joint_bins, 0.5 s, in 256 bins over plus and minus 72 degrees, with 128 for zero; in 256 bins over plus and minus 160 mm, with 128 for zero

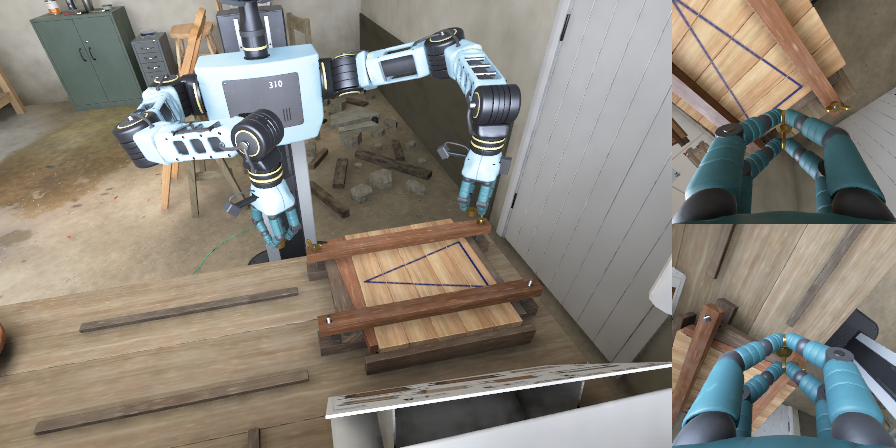R joints 90 8 -78 66 85 -101 -155, 527 -13 202, 0 0 -100, -85 -53 0, 0, tips 18 -6 129, 19 7 130, -19 7 131, -19 -7 130. L joints 120 56 -124 74 -72 86 152, 529 404 199, 1 0 -100, -75 66 0, 0, tips 18 6 130, 19 -7 130, -19 -7 131, -19 7 130. Torso joints 579. Base. Camera 1108 19 676, -78 11 -62, 19 98 -6

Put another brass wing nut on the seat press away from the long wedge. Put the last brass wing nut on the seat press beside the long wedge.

128 130 128 132 128 128 130 0 129 127 130 128 128 128 128 128 128 128 128 128 130 130 128 131 127 128 130 0 128 128 128 128 128 128 128 128 128 128 128 128 128 201 171 127
